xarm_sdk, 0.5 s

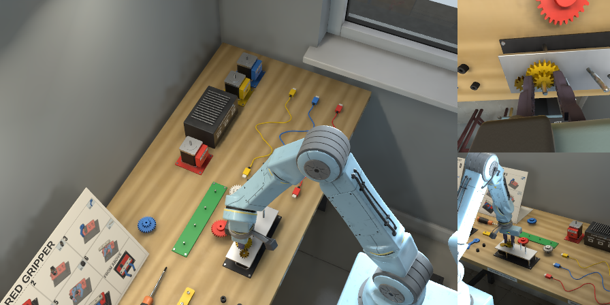R 482 31 77, 1 -1 -100, 15 -99 1, 26. Camera 119 715 1603, 29 -51 -81, -89 -45 -4
arm.set_servo_cartesian([482.3, 30.6, 76.9, 179.6, -0.4, 8.6])
arm.set_gripper_position(303)

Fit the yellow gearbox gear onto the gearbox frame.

arm.set_servo_cartesian([482.2, 32.9, 73.8, 179.6, -0.4, 8.5])
arm.set_gripper_position(480)
